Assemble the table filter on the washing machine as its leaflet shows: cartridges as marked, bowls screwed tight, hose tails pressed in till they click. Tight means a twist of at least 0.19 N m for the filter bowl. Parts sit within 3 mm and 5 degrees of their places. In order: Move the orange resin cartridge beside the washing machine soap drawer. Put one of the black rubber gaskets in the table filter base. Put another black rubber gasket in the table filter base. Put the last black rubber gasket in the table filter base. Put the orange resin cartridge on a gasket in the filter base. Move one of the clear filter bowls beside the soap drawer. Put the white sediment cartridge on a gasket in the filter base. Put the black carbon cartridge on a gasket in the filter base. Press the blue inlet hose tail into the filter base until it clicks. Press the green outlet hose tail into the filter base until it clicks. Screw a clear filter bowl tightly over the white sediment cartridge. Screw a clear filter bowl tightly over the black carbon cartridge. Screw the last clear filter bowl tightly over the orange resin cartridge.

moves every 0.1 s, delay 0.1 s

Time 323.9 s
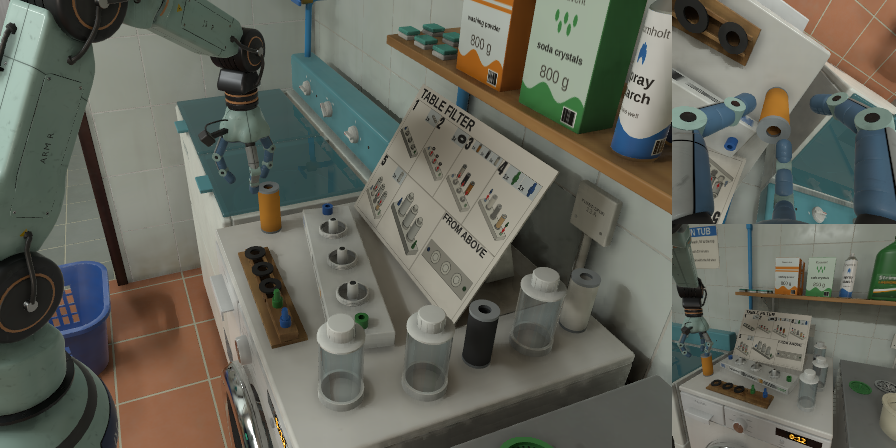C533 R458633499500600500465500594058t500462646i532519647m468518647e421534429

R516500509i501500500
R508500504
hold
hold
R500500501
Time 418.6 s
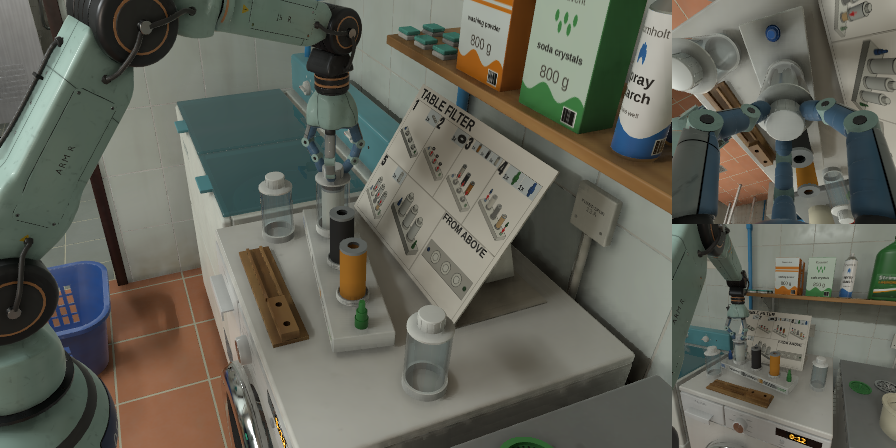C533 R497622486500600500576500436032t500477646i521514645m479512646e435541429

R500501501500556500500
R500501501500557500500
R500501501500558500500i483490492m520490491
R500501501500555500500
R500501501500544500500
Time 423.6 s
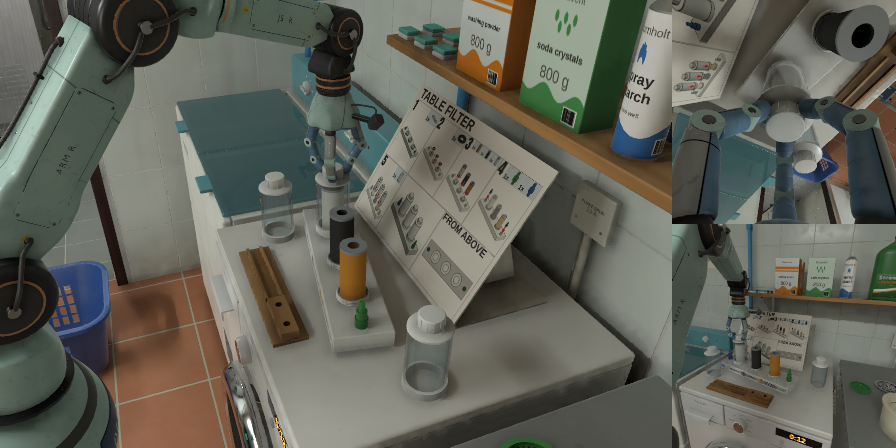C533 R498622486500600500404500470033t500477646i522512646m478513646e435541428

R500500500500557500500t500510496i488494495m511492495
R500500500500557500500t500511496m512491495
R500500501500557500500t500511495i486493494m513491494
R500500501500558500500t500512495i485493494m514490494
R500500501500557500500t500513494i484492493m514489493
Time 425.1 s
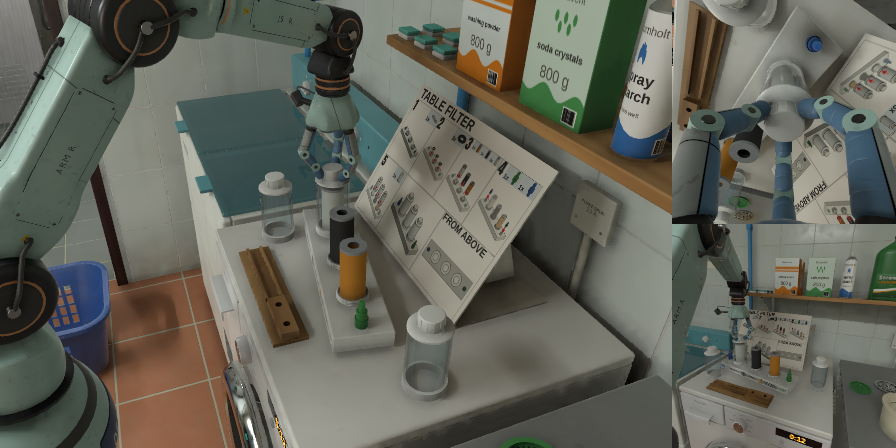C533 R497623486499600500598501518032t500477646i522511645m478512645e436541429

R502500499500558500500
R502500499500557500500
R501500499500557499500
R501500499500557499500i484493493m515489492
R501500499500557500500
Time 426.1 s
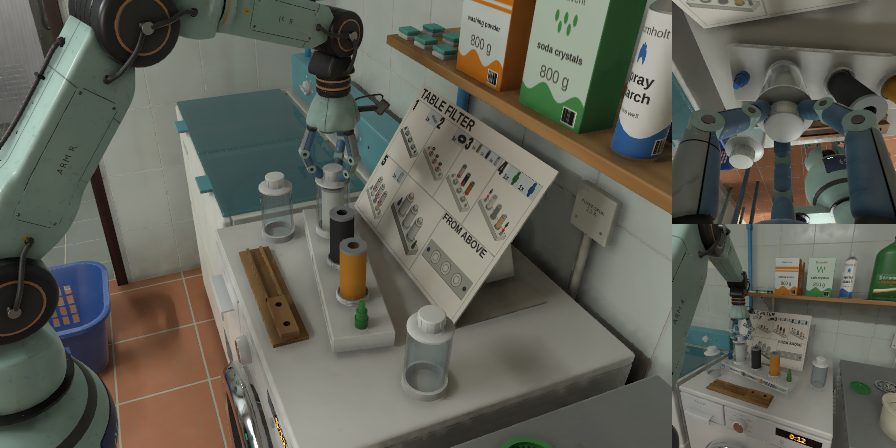C533 R498623486500600500463500407032t500477646i521511645m477511645e436541429

R500500499500518500500t500504499i496498499m504497499
R500500500500507500500t500499500i501501500m499501500
R500500500500499500500t500497500i503502500m498502500
R500500500499491500500t500495500i504503500m496502500
R500500500499471500500t500493500i505504500m495504500
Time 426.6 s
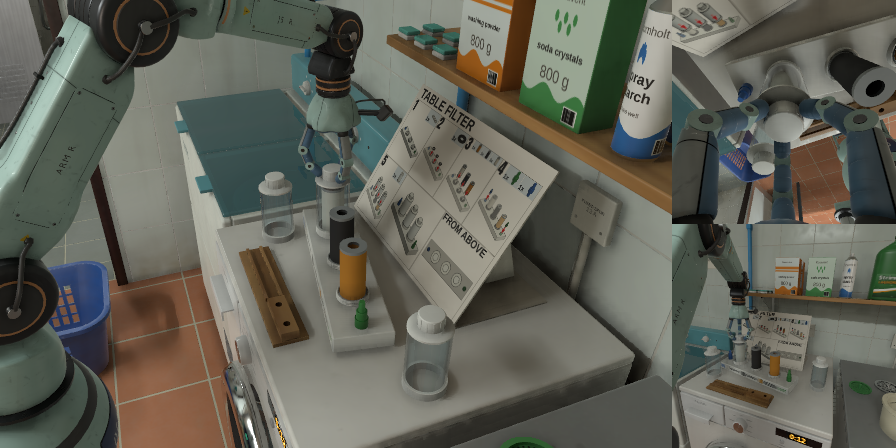C533 R498623486500600500445500417037t500474646i523513646m475512646e435541428

R500500500500452500500i504503501m497504501
R500500500500443500500m500502501
R500500499500442500500
R500500500500440500500m501500500
R500500500500442500500
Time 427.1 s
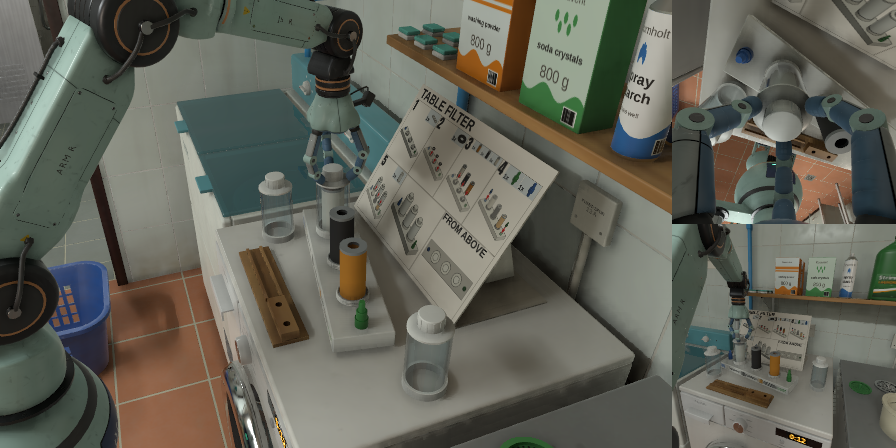C533 R498623486500600500546500411048t500468647i527516647m472516647e435541428

R500500500500442500500
R500500500500441500500
R500500500500442501500
R500500500500441501500
R500500500500443500500
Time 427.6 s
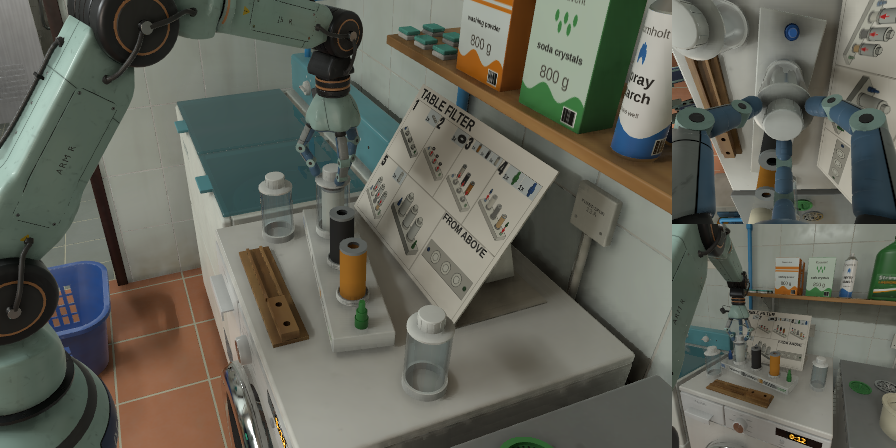C533 R498623486500600500600500492048t500468647i527516647m473516647e435541428

R500500500500442500500
R500500500500441500500
R500500500500442500500
R500500500500443500500
R500500500500441500500
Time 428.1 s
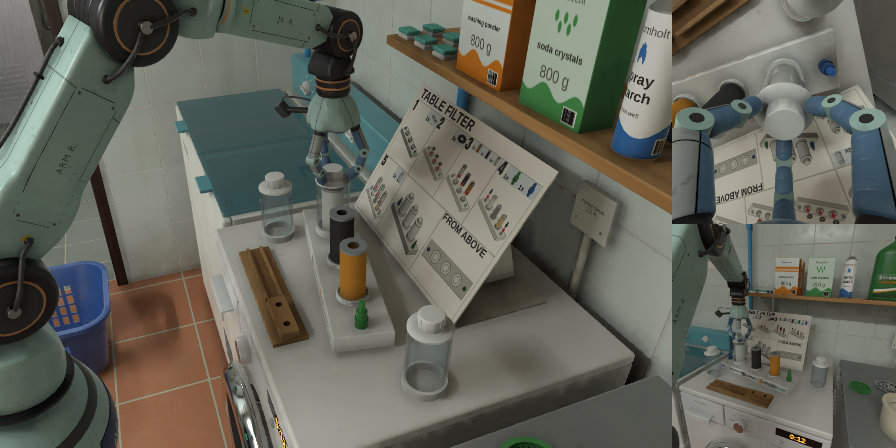C533 R497623486500600500551500586048t500468647i527516647m473516647e435541428

R500500500500442500500
R500500500500441500500
R500500500500440500500
R500500500500441500500
R500500500500442500500
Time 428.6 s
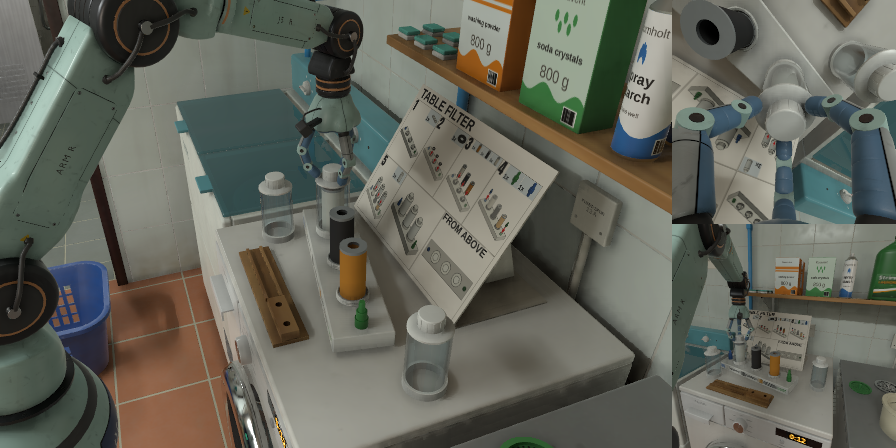C533 R497623486500600500445500583048t500468647i527516647m473516647e436541428

R500500500500442500500
R500500501500441500500
R500500501500441499500
R500500500500442499500
R500500499500445500500t500505500i496497500m504497500
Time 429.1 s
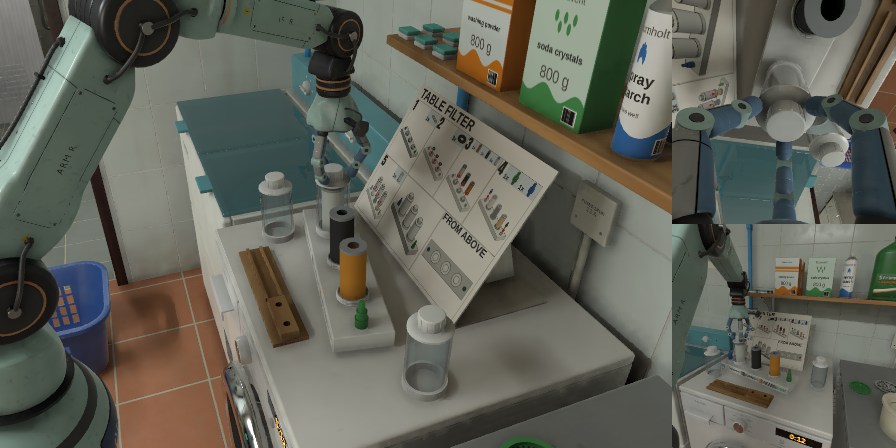C533 R498623486500600500401500487048t500468647i527516647m473516647e436541429

R500500500500466500500
R500500500500489500500t500505500i496497500m504498500
Rt500505500i499500500m500501500
R501501500500500500500t500505500
Rt500505500
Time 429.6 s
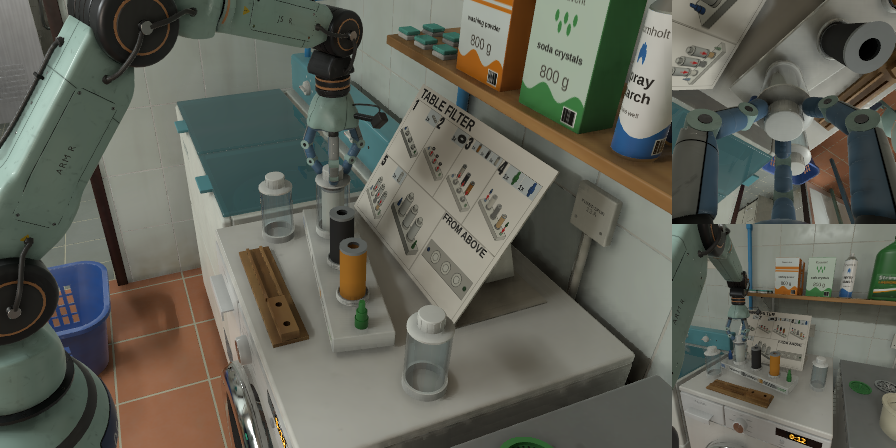C533 R498623486500600500415500448040t500475647i525515647m474514647e435541428

Rt500503499i495496498m506497498
Rt500504498i492494497m509495497
Rt500505498i491494497m510495497
Rt500506498i492495498m508496498
Rt500507497i492495497m509495497
Rt500508497i491495496m510495496
Rt500509497i490494496m511494496
R500500500500504500500t500509496i488494495m512493495
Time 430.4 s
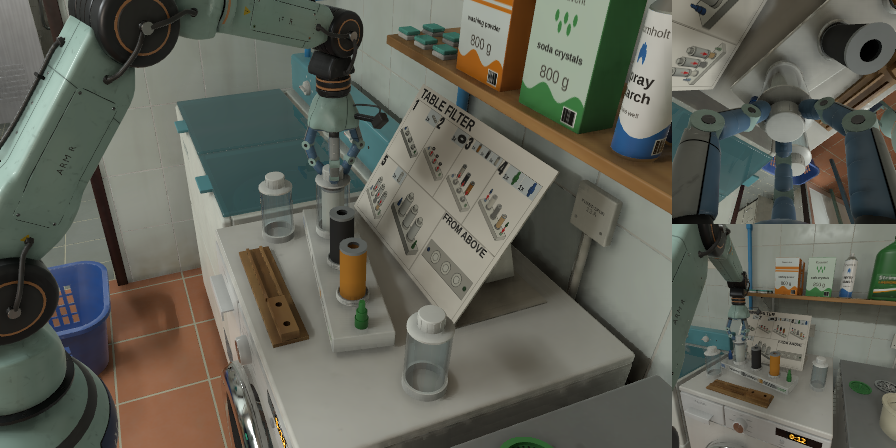C533 R498623486500600500415500448033t500477646i521512646m477512646e436541429

R500500499500524500500
R500500499500546500500t500511495i486493494m513492494
R500500500500555500500t500512495i485492493m515491493
R500500500500557500500
R500500500500556500500t500513495i483491492m516490493
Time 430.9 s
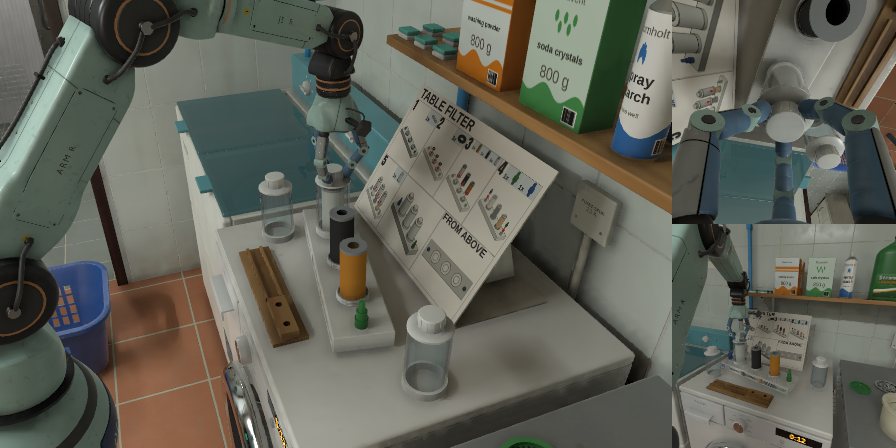C533 R498623486500600500400500504032t500478646i521512646m478512646e436541428

R500500501500557500500t500514494i482491491m517489492
R500500501500558500500
R500500501500556500500
R500500501500557500500
R501500501500557500500
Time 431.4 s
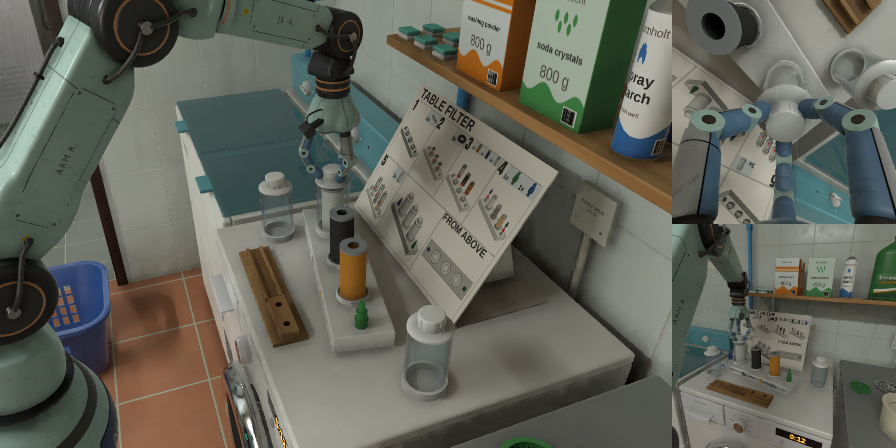C533 R497623486500600500456500590032t500478646i522511646m479512646e436541428

R501500501500556500500
R501500501500557500500
R501500501500557500500
R502500501500556499500
R502500500500556499500i481492491m515489492
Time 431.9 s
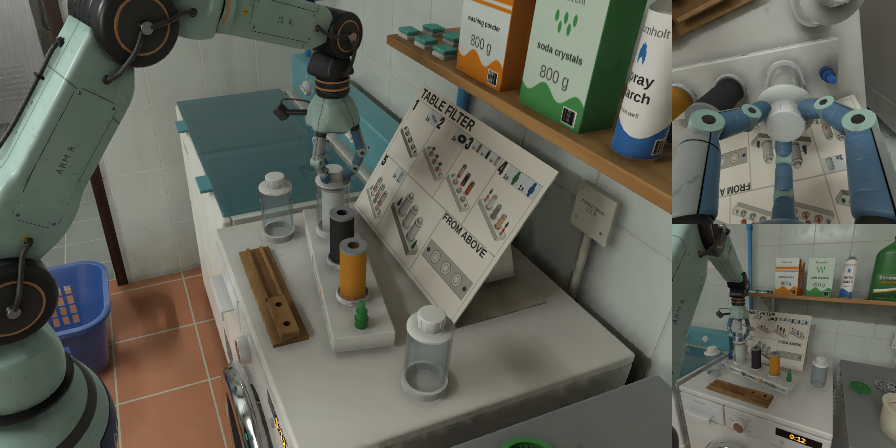C533 R497623486500600500560500580032t500477646i522511646m479512646e436541429

R502500500500557500500
R502500500500557500500
R502500500500558499500
R502500499500557499500
R502500499500558500500
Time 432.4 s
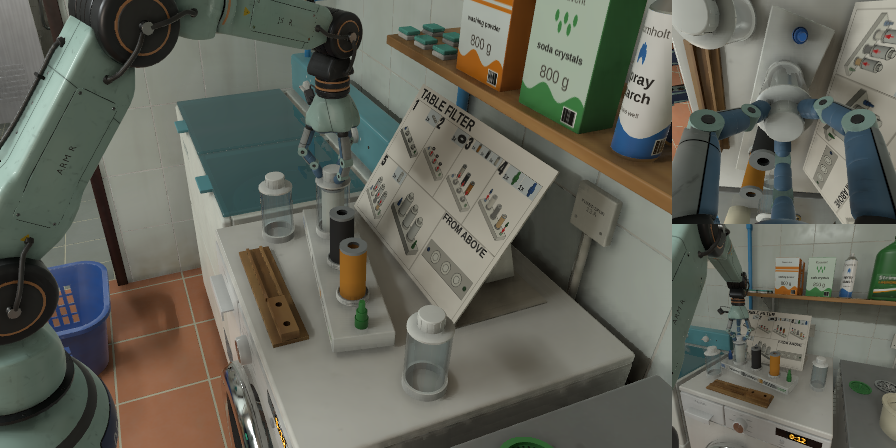C533 R497624487500600500599500486032t500477646i521511646m478511646e436541429

R502500499500557500500
R501500499500557499500
R501500499500557499500
R501500499500557500500
R501500499500557500500
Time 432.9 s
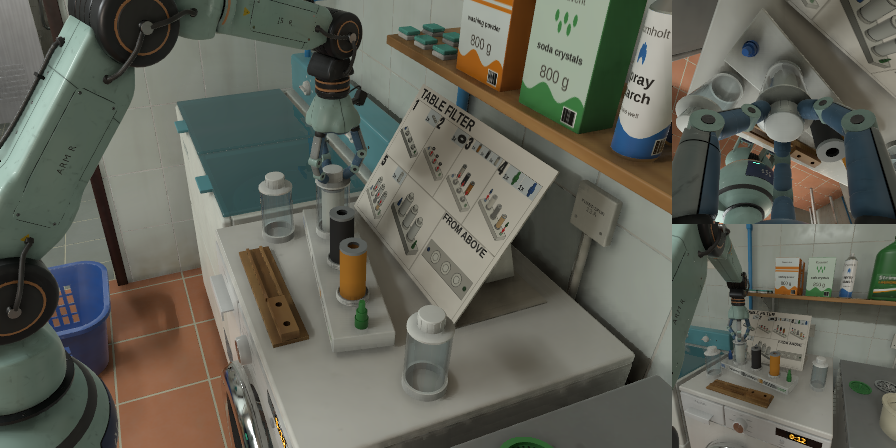C533 R498624487500600500533500406032t500477646i521511646m478511646e436541429

R500500499500555500500
R500500499500545500500
R500500499500532500500t500511495i487494494m513492494
R500500499499518500500t500504499i495498499m505497499
R500500500499507500500t500499500i501500500m499501500
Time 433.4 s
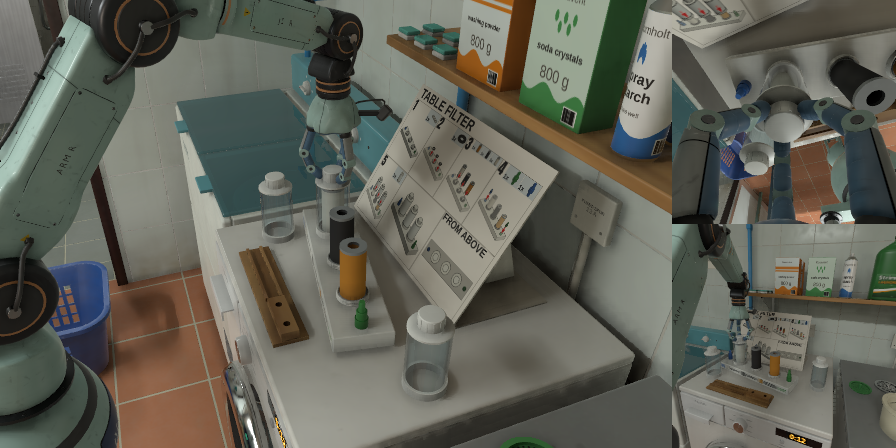C533 R498624486500600500447500415032t500477646i520511646m477511646e436541428

R500500500500499500500t500497500i503502500m498502500
R500501500500492500500t500495500i504503500m496502500
R500500500500474500500t500493500i506504500m495504500
R500500500500456500500i504503500m495505500
R500500500500449500500m496505500
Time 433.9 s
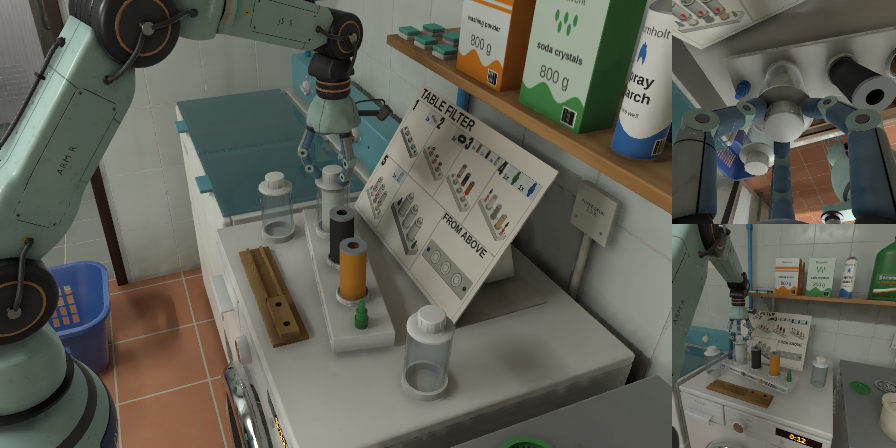C533 R498624486500600500458500409042t500471646i525514646m473513646e436541429

R500500500500448500500m500501500
R500500500500447500500m502500500
R500500500500448500500
R500500500500448500500
R500500500500449500500
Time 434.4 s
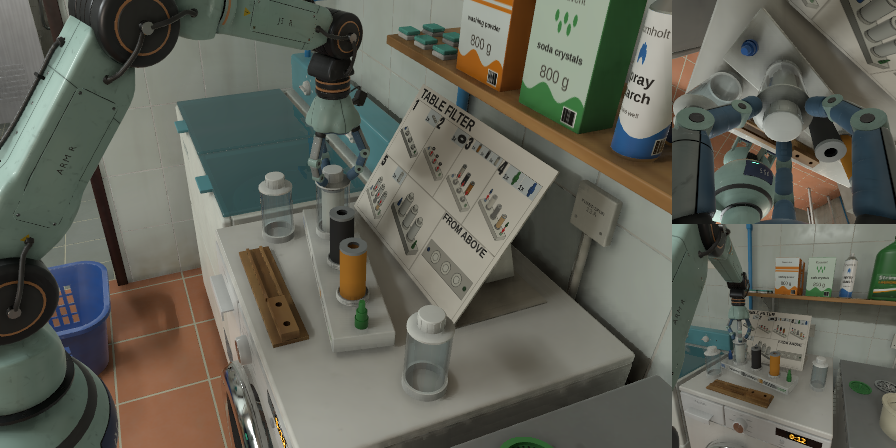C533 R498624486500600500561500421048t500468646i527516646m472516646e436541429

R500500500500448500500
R500500500500451500500t500505500i497498500m503498500
R500500500500471500500
R500500500500489501500t500505500
Rt500505500i497498500m503498500
